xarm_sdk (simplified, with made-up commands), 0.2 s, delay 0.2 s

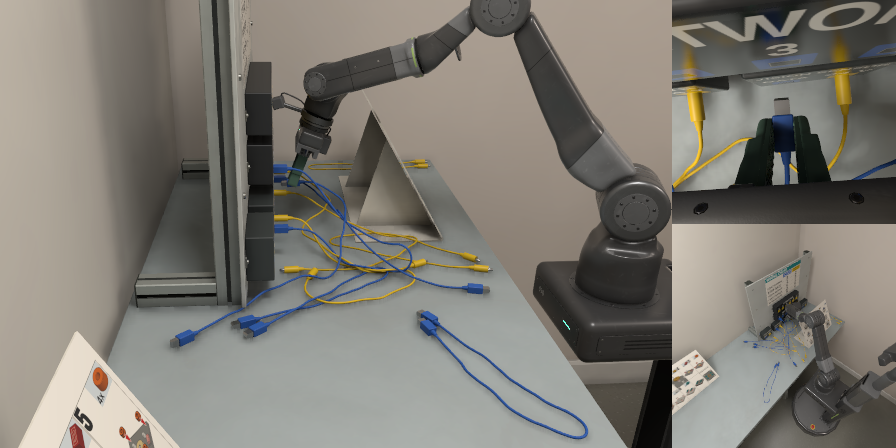R 676 -270 122, 34 -1 -94, -3 -100 0, 15. Base. Camera 713 1087 613, -9 -91 -40, -100 9 2
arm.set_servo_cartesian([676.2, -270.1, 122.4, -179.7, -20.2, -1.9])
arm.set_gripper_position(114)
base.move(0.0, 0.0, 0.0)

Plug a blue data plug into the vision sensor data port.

arm.set_servo_cartesian([684.5, -277.5, 76.7, -179.8, -25.8, 0.0])
arm.set_gripper_position(0)
base.move(0.2, -0.1, 0.0)
